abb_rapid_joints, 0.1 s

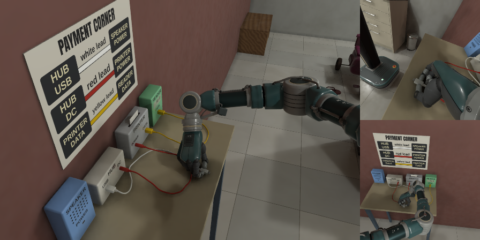R joints 68 49 -79 70 119 -88 -71, 498 -222 -3, -34 -2 -94, -7 100 0, 3, tips 18 33 107, 18 58 108, 6 44 66, -10 41 59, -21 40 53. Torso joints 680. Base. Camera 286 395 702, 34 -72 -61, -90 -43 0
MoveAbsJ [68.2,49.2,-78.7,70.1,119.3,-87.7,-70.9], vmax, fine, tool0;
g_MoveTo 2.7;
Set_thumb [17.9,33.2,106.5];
Set_index [18.2,57.7,108.5];
Set_middle [6.4,44.1,65.5];
Set_ring [-9.9,40.9,58.6];
Set_little [-21.5,40.4,52.9];
Set_torso [679.7];
Set_base [0.0,0.0,0.0];

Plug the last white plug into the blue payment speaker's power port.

MoveAbsJ [68.7,51.2,-77.8,74.3,119.8,-86.8,-66.9], vmax, fine, tool0;
g_MoveTo 0.0;
Set_thumb [19.9,50.7,96.0];
Set_index [22.3,39.2,96.0];
Set_middle [6.4,44.1,63.5];
Set_ring [-10.0,41.5,57.3];
Set_little [-21.4,41.3,51.6];
Set_base [0.1,0.0,0.0];
